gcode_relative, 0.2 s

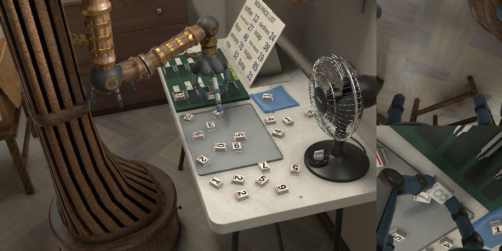R 448 -196 813, 0 -1 -100, 96 -28 0, 29, tips 0 -23 178, 140 0 161, 0 25 178, -140 0 161. L 198 419 567, 0 0 -100, 0 -100 0, 195, tips 0 110 179, 110 0 179, 0 -110 179, -110 0 179. Base. Camera -242 -1572 1774, 31 75 -58, 90 -44 -8

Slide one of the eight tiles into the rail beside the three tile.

T1 G91 G1 X-35.2 Y27.6 Z-3.2 A0.3 B-0.3 C0.8 S14.2
T2 G91 G1 X-0.2 Y0.3 Z-0.2
